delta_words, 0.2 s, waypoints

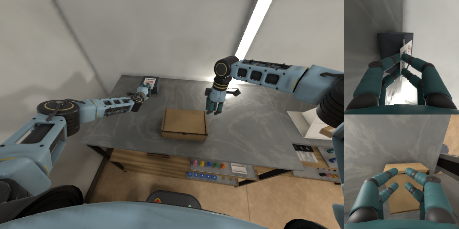R 195 466 379, -1 99 -12, -9 -12 -99, 13, tips 18 -15 131, 19 15 131, -19 15 131, -19 -15 131. L -167 537 628, 11 34 94, 4 -94 34, 0, tips 19 6 130, 19 -5 130, -19 -5 130, -19 6 130. Base. Head 7 53. Camera 614, 0 80 60, 100 0 0

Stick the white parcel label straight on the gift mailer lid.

R right 0 open 1t500500500i500500500m500500500r500500500 L left 1 up 3 near 4 tipaway 0t500480488i500529479m500528481r500469479 B500500500 E501500
